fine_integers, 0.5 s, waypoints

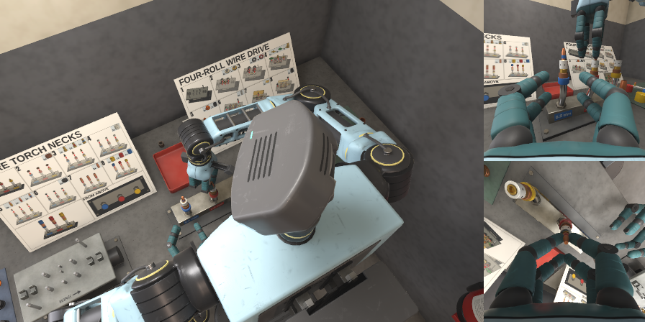R 371 46 179, 0 0 -100, -67 75 0, 4, tips 18 -7 131, 19 13 130, -19 6 130, -19 -6 130. L 290 151 120, 90 -38 22, -39 -92 0, 42, tips 19 29 131, 19 -30 132, -19 -29 131, -19 29 131. Base. Camera -88 165 1079, 45 -23 -86, -49 -87 -2
37076,4575,17857,-11194,29345,-57,376,1801,-732,13080,1857,1264,13029,-1857,553,12990,-1857,-560,12987,29015,15122,11957,17549,-3551,21909,4216,1858,2876,13111,1857,-2960,13153,-1857,-2864,13143,-1857,2891,13106,0,0,0

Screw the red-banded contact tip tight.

37320,4013,17803,-5506,30897,-33,0,1819,434,12538,1757,-326,12257,-1857,-811,12285,-1857,804,12283,29009,15138,11955,17549,-3551,21909,4194,1858,2882,13107,1857,-2923,13147,-1857,-2842,13113,-1857,2921,13108,-6,3,-3
